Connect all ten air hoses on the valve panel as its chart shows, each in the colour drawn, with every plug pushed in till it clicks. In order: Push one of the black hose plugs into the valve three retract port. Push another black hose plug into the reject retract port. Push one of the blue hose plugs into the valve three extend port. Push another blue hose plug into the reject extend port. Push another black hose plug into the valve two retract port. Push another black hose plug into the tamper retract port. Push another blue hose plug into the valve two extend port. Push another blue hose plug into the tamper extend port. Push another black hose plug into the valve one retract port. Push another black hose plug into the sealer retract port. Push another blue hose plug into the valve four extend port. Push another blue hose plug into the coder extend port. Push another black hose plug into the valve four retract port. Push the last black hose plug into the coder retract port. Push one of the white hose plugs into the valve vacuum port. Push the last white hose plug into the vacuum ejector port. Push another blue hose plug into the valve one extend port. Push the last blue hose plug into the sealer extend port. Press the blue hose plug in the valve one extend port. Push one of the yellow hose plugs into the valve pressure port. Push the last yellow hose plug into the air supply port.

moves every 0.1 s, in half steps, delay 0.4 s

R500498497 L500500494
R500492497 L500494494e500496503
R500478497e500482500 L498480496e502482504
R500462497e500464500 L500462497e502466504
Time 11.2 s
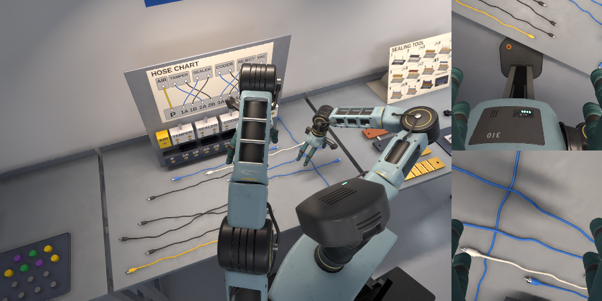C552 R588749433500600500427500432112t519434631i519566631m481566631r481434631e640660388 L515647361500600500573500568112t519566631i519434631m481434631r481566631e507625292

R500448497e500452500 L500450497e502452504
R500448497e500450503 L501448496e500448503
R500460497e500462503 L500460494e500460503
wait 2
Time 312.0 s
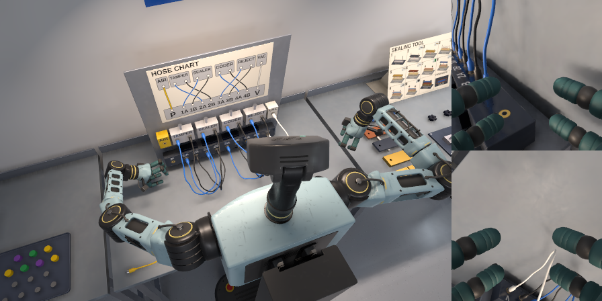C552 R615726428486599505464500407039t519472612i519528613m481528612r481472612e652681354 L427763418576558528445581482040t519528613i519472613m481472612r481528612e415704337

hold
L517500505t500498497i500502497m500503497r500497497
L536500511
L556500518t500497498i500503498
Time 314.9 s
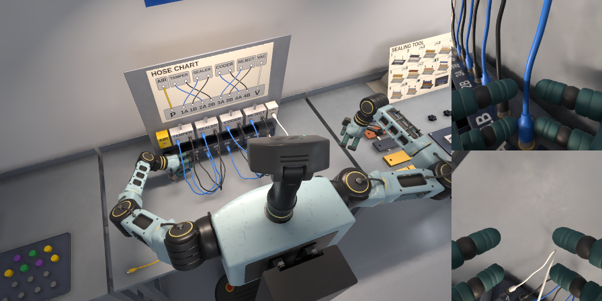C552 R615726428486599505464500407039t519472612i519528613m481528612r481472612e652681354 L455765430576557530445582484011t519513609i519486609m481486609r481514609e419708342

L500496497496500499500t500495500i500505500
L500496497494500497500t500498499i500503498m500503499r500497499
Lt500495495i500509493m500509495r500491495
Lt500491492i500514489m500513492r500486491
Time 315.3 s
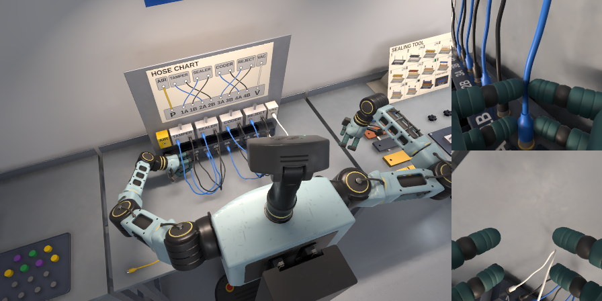C552 R615726428486599505464500407039t519472612i519528613m481528612r481472612e652681354 L455765430576557530445582484002t519508609i519490609m481485609r481514609e419708342

Lt500490492i500515488m500513491r500486490
hold
hold
L500500500t500491492
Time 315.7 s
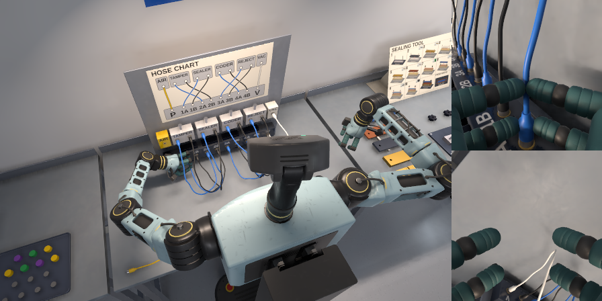C552 R615726428486599505464500407039t519472612i519528613m481528612r481472612e652681354 L455765430577557529446582482000t519507610i519491610m481487608r481512609e420707342

L497500503
L496498507
L496498510
L495498512
L494500513
L494498513
hold
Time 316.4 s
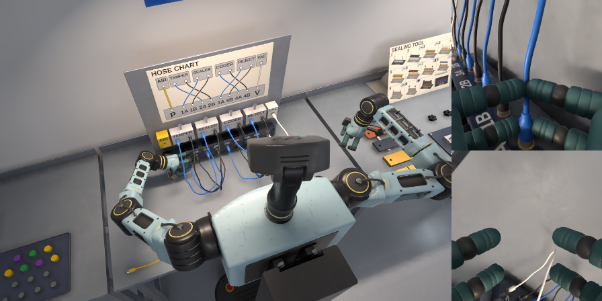C552 R615726427486599505464500407039t519472612i519528613m481528612r481472612e652681354 L455765430577557529446582482000t519507609i519492610m481488608r481512609e420707343

L497500506
L500500500
L501500499
hold
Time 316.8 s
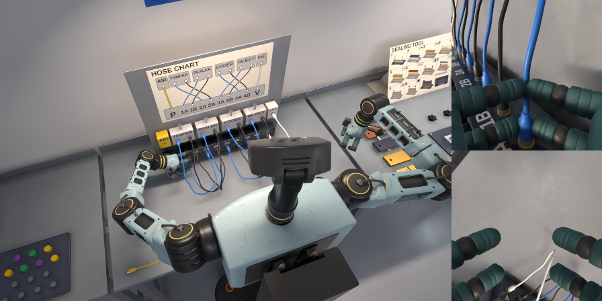C552 R615726427486599505464500407039t519472612i519528613m481528612r481472612e652681355 L454765431577557529446582482000t519507609i519492609m481488608r481512609e421708344

hold
L500498500
hold
hold
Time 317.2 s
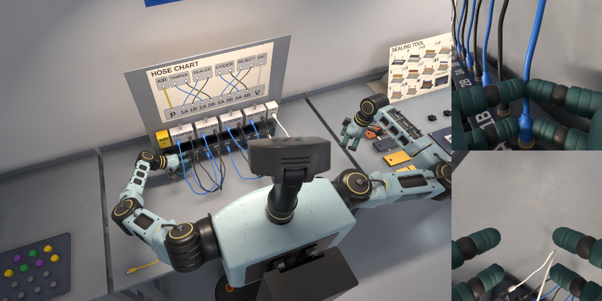C552 R615726427486599505464500407039t519472612i519528613m481528612r481472612e652681355 L454765430577557529446582482000t519506609i519492609m481488608r481512609e420708343

Lt500493493i500512490m500511492r500489491
Lt500501497i500503495m500504496r500496496
Lt500510499i500492499m500495500r500505500
Lt500513501i500488501m500492501r500508501
Lt500512501i500487501m500492501r500508501
Lt500506501i500492501m500495501
Lt500501500i500497500r500502500
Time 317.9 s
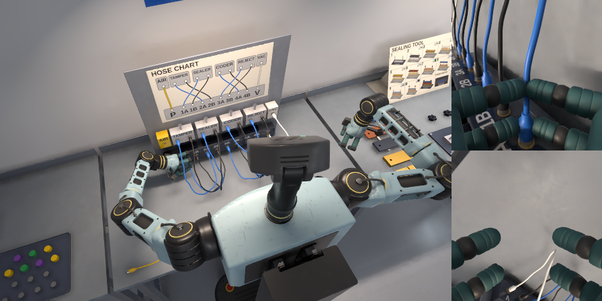C552 R615726427486599505464500407039t519472612i519528613m481528612r481472612e652681354 L455765430577557529446582482000t519507609i519492609m481488608r481512608e420708343

hold
hold
hold
L485498492t500503500i500497500m500497500r500503500
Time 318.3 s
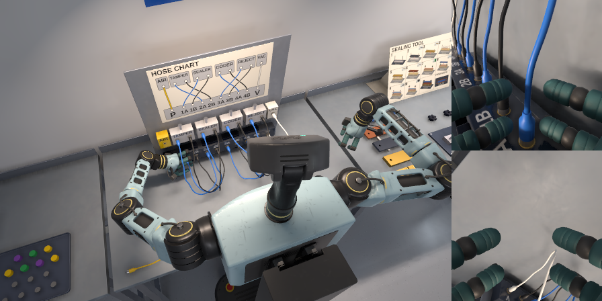C552 R615726428486599505464500407039t519472612i519528613m481528612r481472612e652681354 L455765431577557529446582482024t519521609i519480609m481480609r481520609e420708343

L470498486
L452496478i500498500m500498500e487490491
L443496473
L433496469
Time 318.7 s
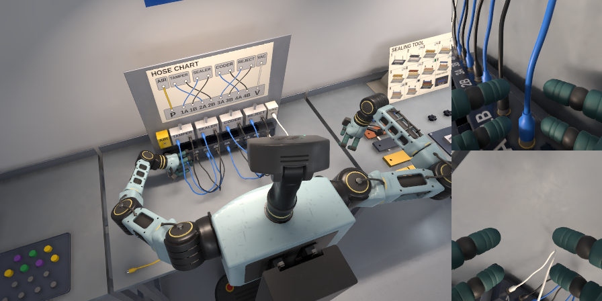C552 R615726427486599505464500407039t519472612i519528613m481528612r481472612e652681354 L455765431577557529446582482024t519520609i519480609m481480609r481520609e420708343

L426496466
L415494463
L409494461
L415494463
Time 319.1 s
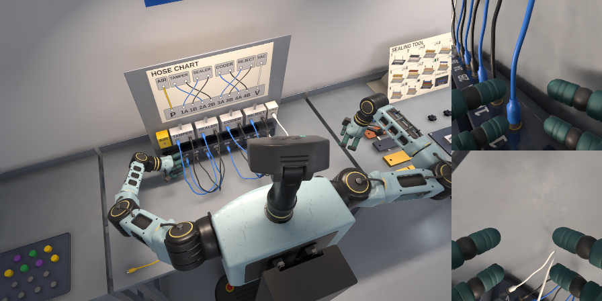C552 R615726428486599505464500407039t519472612i519528613m481528612r481472612e652681354 L449765428577557529446582482030t519523609i519477609m481477609r481523609e418706341

L429496468
L454496480
hold
hold
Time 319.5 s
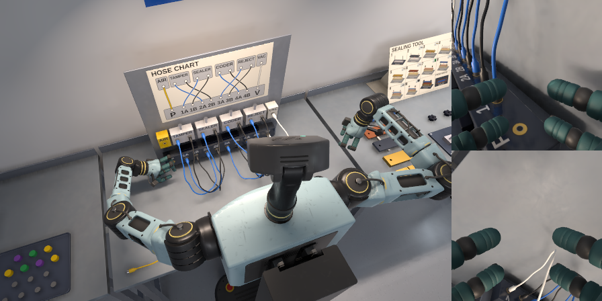C552 R615726428486599505464500407039t519472612i519528613m481528612r481472612e652681354 L434764422577557529446582482030t519523609i519477609m481477609r481523609e416705339

hold
hold
L496500478497492506500t500505503i500494503m500495503r500505503
L492502452495480512500e451474410
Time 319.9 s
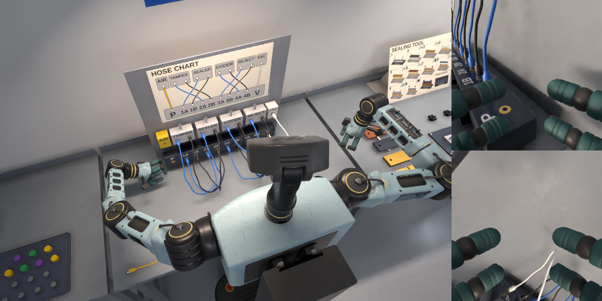C552 R615726427486599505464500407039t519472612i519528613m481528612r481472612e652681354 L427764419577557529446582482030t519523609i519477609m481477609r481523609e416705339

L484504413488462522500m500495503
L482502379483448528500t500502501i500498501
L481502351478436531500r500501501
L480500340473430533500
L482500335470428530500
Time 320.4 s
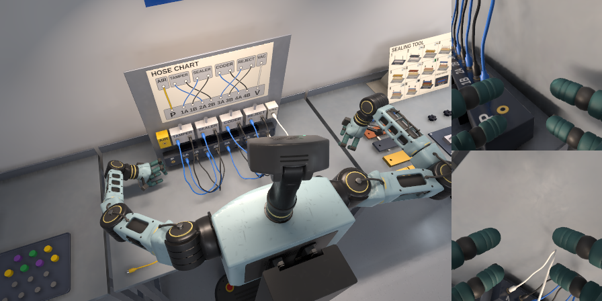C552 R615726428486599505464500407039t519472612i519528613m481528612r481472612e652681354 L426764417574559531444580479037t519527611i519474611m481474611r481526611e413704334

L482502338467428527500
L482502341463428523500
L480502342461428519500
L478504343457426515500
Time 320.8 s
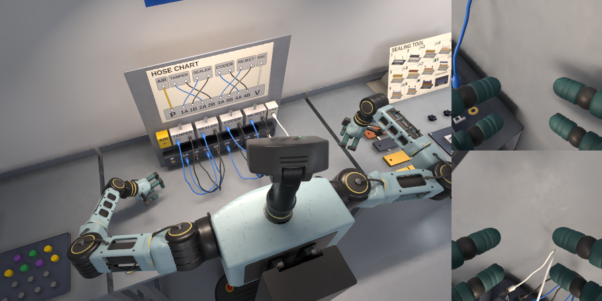C552 R615726427486599505464500407039t519472612i519528613m481528612r481472612e652681354 L423765401555572542442569457040t519528612i519472612m481472612r481528612e404691305

L476504341457426512500e536426439
L473506341454426509500e537436444
L472506343453428504500
L471508347453430498500
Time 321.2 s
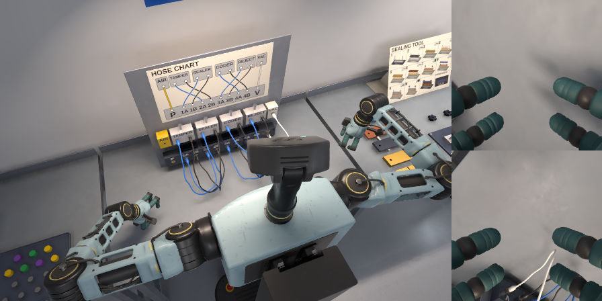C552 R615726427486599505464500407039t519472612i519528613m481528612r481472612e652681355 L418766372521588542460547421040t519528612i519472612m481472613r481528613e407674286

L471506356456434495500
L477506379463444493500
L483504409470458494500
L489504444481474497500
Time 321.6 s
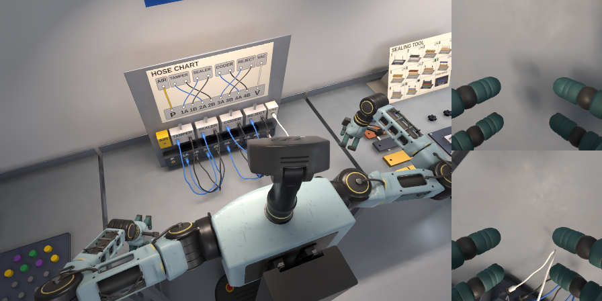C552 R615726427486599505464500407039t519472612i519528613m481528612r481472612e652681355 L414767347503597525494525403040t519528612i519472612m481472613r481528613e413663276

hold
hold
hold
hold
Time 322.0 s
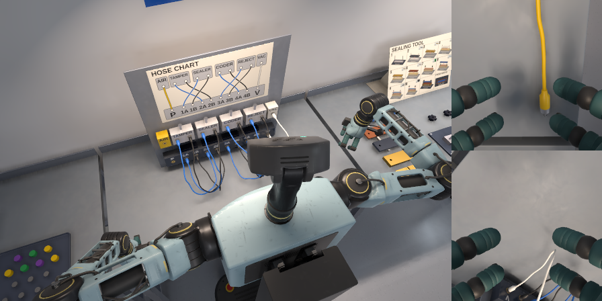C552 R615726427486599505464500407039t519472612i519528613m481528612r481472612e652681355 L411768326501600505526504404040t519528612i519472612m481472613r481528613e417657273

hold
hold
hold
hold
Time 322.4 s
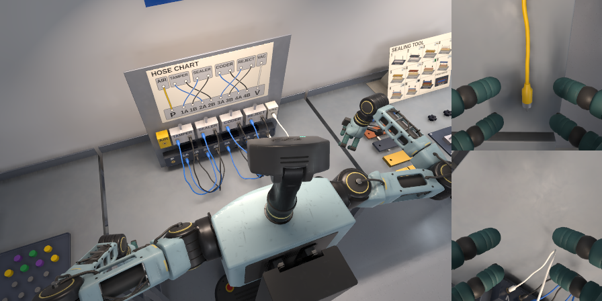C552 R615726427486599505464500407039t519472612i519528613m481528612r481472612e652681355 L410768323502600500532500405040t519528612i519472612m481472613r481528613e417656273

hold
L501514499t500493496i500503497m500507496r500493496
L500530497
L500552494t500498498m500502498r500498498
L498562493t500498500i500504499m500503499r500497499
L498562493i500504499
L500554494t500497499i500503499m500505498r500495498
L500542497t500499499i500501499m500501499r500499499
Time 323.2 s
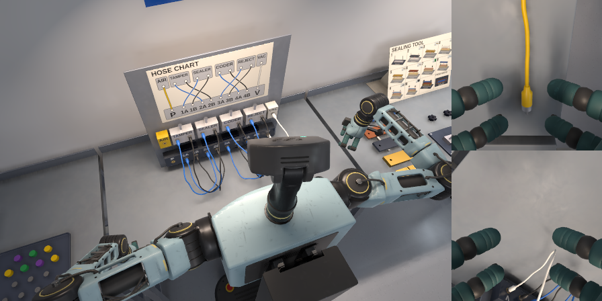C552 R615726427486599505464500407039t519472612i519528613m481528612r481472612e652681355 L410770323502600500532500405033t519523610i519474610m481476610r481524610e417657273

L503534497i500501500
L501522499
Lm500500501
Lr500501501
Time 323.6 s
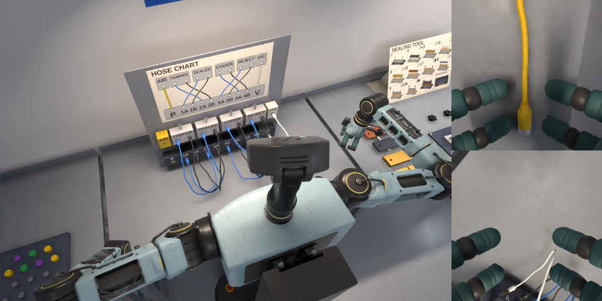C552 R615726427486599505464500407039t519472612i519528613m481528612r481472612e652681355 L409781322502600500532500405027t519521609i519478609m481480609r481520609e413663277

Lt500500501i500501501m500499502
Lr500501502
hold
Lt500496500i500505500m500504501r500496501
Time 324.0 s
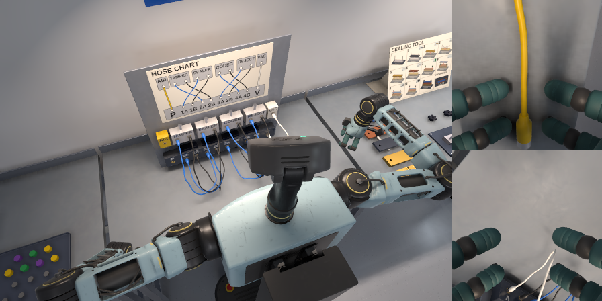C552 R615726427486599505464500407039t519472612i519528613m481528612r481472612e652681355 L410783322501600501532500405026t519521608i519479608m481480608r481521608e411665279

hold
Lt500495501m500504501r500496501
Lt500496501i500504501m500504501r500496501
Lt500496501i500504501m500504501r500496501
Lt500496501i500504501m500504501r500496501
Lt500496500i500504500m500504501r500496501
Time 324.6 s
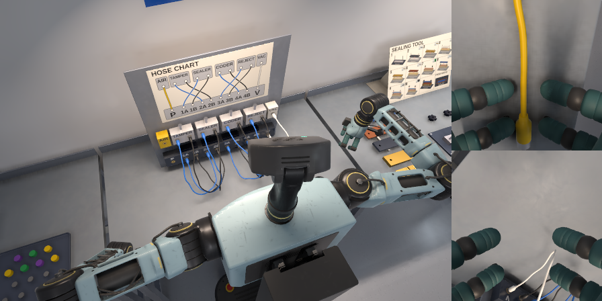C552 R615726427486599505464500407039t519472612i519528613m481528612r481472612e652681355 L410783322501600501532500405019t519518608i519482608m481482608r481518608e411665279

Lt500495500i500504500m500498501r500501501
Lt500495501i500505501m500498501r500502501
Lt500495501
L499506499t500495500i500505500
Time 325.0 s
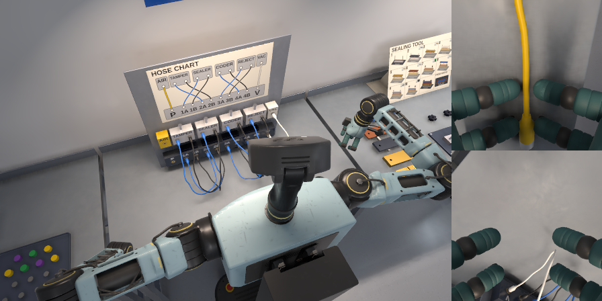C552 R615726427486599505464500407039t519472612i519528613m481528612r481472612e652681355 L410783322501600500532500405008t519512609i519488609m481487608r481513608e411665279

Lt500498498i500503498m500503499r500497499
Lt500495496i500508494m500509495r500491495
Lt500493493i500513490m500513491r500487491
Lt500492493i500513490m500513491r500487491
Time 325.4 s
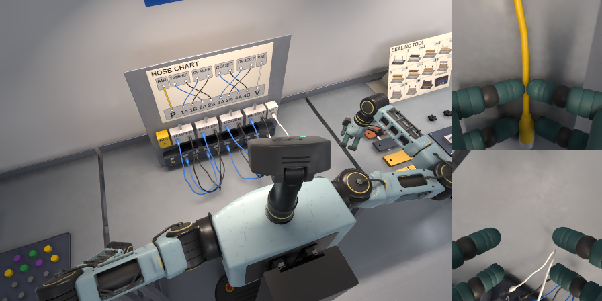C552 R615726427486599505464500407039t519472612i519528613m481528612r481472612e652681355 L410783322501600501532500405000t519507609i519491609m481486608r481514608e411665279

Lt500492494m500512492r500488492
hold
hold
hold
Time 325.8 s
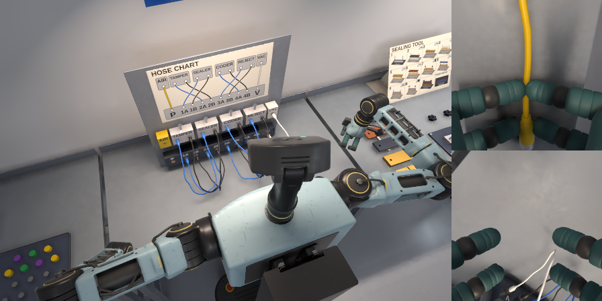C552 R615726427486599505464500407039t519472612i519528613m481528612r481472612e652681355 L410784322502600501532500405000t519506608i519492608m481488607r481512607e411666279

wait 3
L499482499
L500458500501502499500
L506426511503512500500e528456469
L518404525509528502500e538446461
L532396545514550502500e539450463
L543398563519570503500
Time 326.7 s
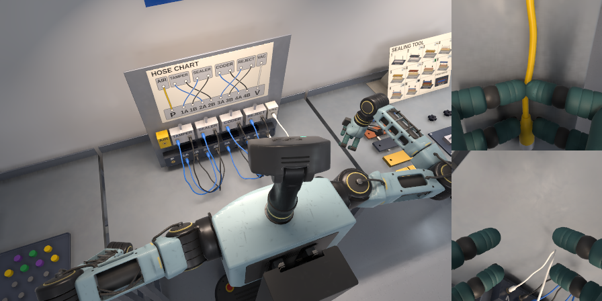C552 R615726427486599505464500407039t519472612i519528613m481528612r481472612e652681355 L410783322502600500532500405000t519506608i519492608m481488607r481512607e411665279

L547412583523584502500
L546426595524592500500
L541450615527594497500
L535470631527594494500
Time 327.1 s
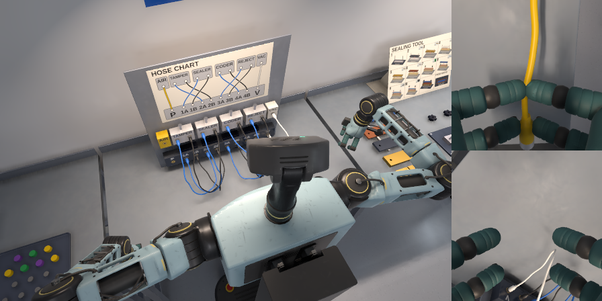C552 R615726427486599505464500407039t519472612i519528613m481528612r481472612e652681355 L411770325501600504520503402000t519506608i519493608m481488607r481512608e416658273

L529496647525590490500
L522516657523588486500
L520528666522586485500
L517534669520584483500
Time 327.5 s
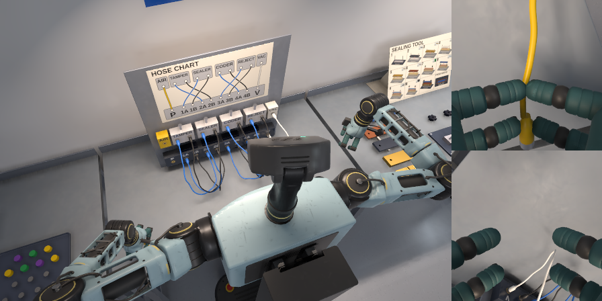C552 R615726427486599505464500407039t519472612i519528613m481528612r481472612e652681355 L419758340505599515473515405000t519506608i519493608m481488607r481512608e418655272

L522534670518578484500
L527534667516572485500
L540530665511554488500e511610661
L552526660507536493500e528588660
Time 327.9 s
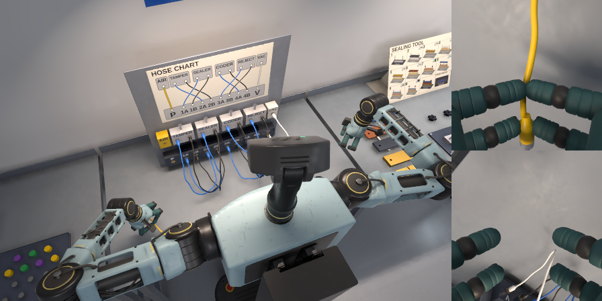C552 R615726427486599505464500407039t519472612i519528613m481528612r481472612e652681354 L423759364520596521433529431000t519506608i519493608m481488607r481512608e408671285

L563520651504518498500e539564648
L569514635
L565508604503502503500
L555504574
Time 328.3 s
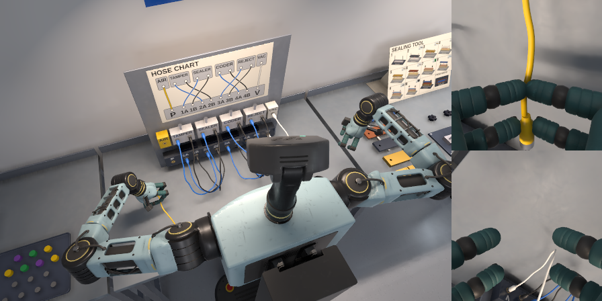C552 R615726428486599505464500407039t519472612i519528613m481528612r481472612e652681354 L426764391537591517415541466000t519506608i519493608m481488607r481512608e405692308

L535502542
hold
hold
hold
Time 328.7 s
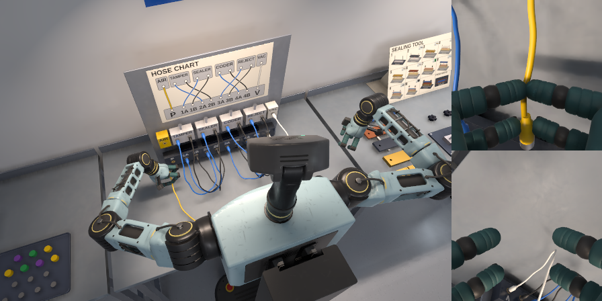C552 R615726428486599505464500407039t519472612i519528613m481528612r481472612e652681354 L435767411540590515414543474000t519506608i519493608m481488607r481512608e411701330

hold
hold
hold
hold
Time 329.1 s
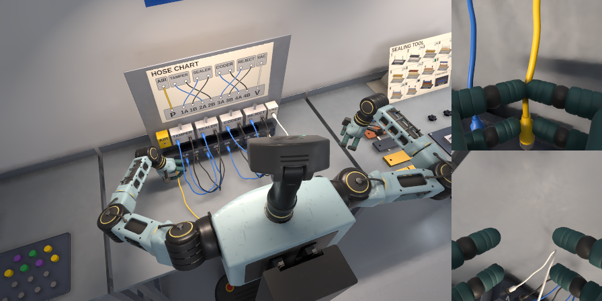C552 R615726427486599505464500407039t519472612i519528613m481528612r481472612e652681354 L441767419540591515413542474000t519506608i519493608m481488607r481512608e414703335

L498498496
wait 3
L497498503
L495496509
L494494516
L491496519
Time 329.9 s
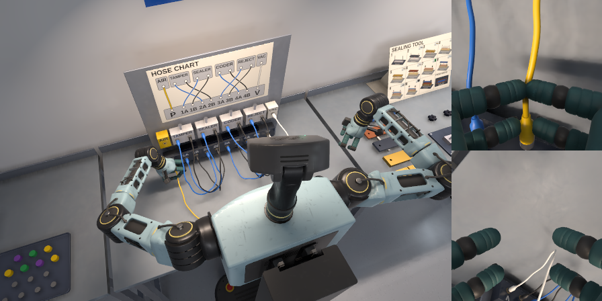C552 R615726428486599505464500407039t519472612i519528613m481528612r481472612e652681354 L441767419539591516413542474000t519506608i519493608m481488607r481512608e413703335

L493496520
L493498520
L491498519
L493498520
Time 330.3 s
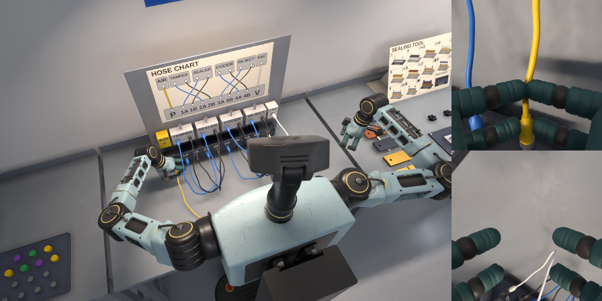C552 R615726427486599505464500407039t519472612i519528613m481528612r481472612e652681354 L440767420539591515413542474000t519506608i519493608m481488607r481512608e414703336

L491498522
L491500522
hold
hold
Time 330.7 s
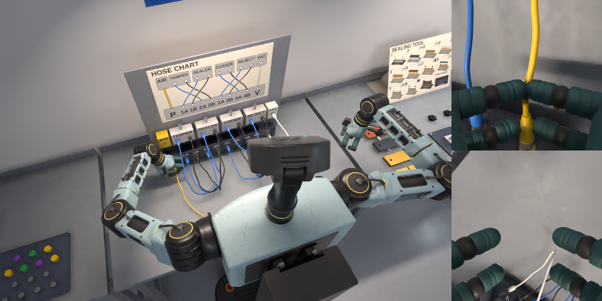C552 R615726427486599505464500407039t519472612i519528613m481528612r481472612e652681354 L439766423540591515413542474000t519506608i519493608m481488607r481512608e416703339

L497500503
L500500497
L500500497
hold
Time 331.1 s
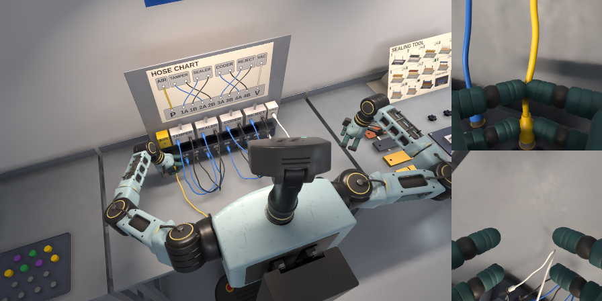C552 R615726427486599505464500407039t519472612i519528613m481528612r481472612e652681355 L439766425539591515413542474000t519506608i519493608m481488607r481512608e417703341

hold
hold
Li500511492
Lt500498497i500506495m500507495r500493495
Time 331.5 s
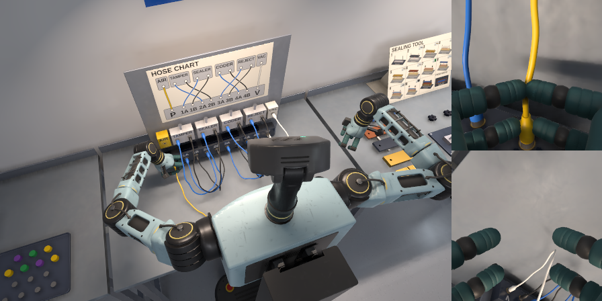C552 R615726427486599505464500407039t519472612i519528613m481528612r481472612e652681354 L439766425539591516413542474000t519506608i519493608m481488607r481512608e416703340

Lt500507500i500496499m500499499r500501499
Lt500513501i500488501m500492501r500507501
Lt500513502i500487502m500492502r500508502
Li500490502m500492502r500508502
Lt500503500m500496501r500504501
Li500498500m500499500r500501500
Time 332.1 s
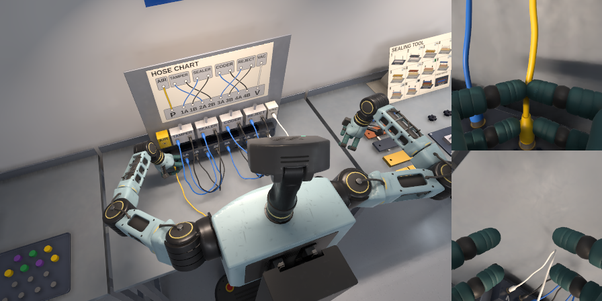C552 R615726427486599505464500407039t519472612i519528613m481528612r481472612e652681354 L439766424539591516413542474000t519508608i519492607m481488607r481513608e416703340

hold
hold
hold
L494484492t500505501i500495501m500495501r500505501
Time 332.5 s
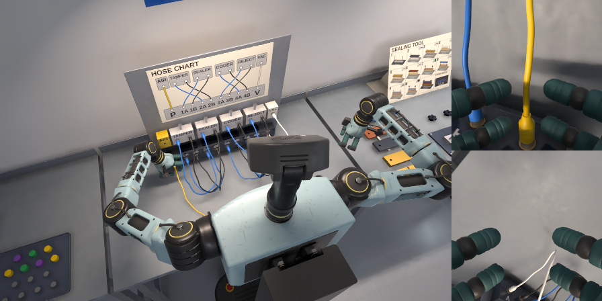C552 R615726428486599505464500407039t519472612i519528613m481528612r481472612e652681354 L439767425539591515413542474024t519520609i519480609m481479609r481521609e416703341

L486466482t500508504i500492504m500492504r500508504
L472450459r500507503
L460442434t500504502
L451448399
L454458372499504499500i500499500e449452384
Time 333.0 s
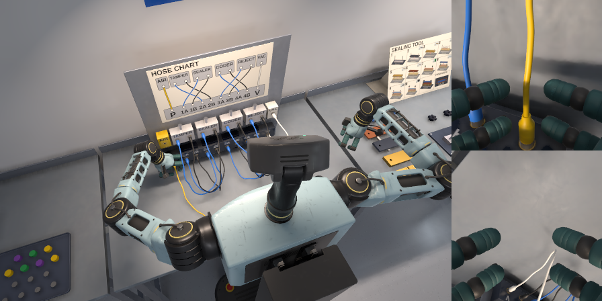C552 R615726428486599505464500407039t519472612i519528613m481528612r481472612e652681354 L439766425539591515413542474026t519521609i519479609m481479609r481521610e416703340

L478472351497512500500e457450372
L509482344496518502500
L543494345496526504500
L567502351496532504500
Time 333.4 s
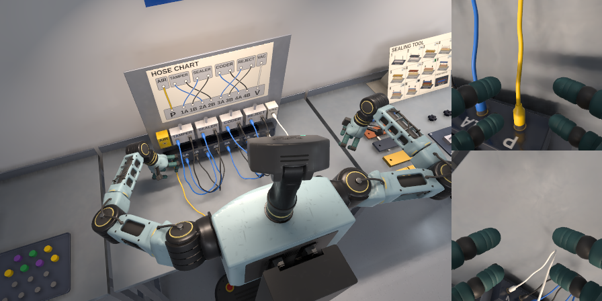C552 R615726428486599505464500407039t519472612i519528613m481528612r481472612e652681354 L434759418539591516413542474040t519528613i519472613m481472613r481528612e410699331

L585506355496534504500
L592508359496536504500
L601510364496542507500
L608512377496550507500
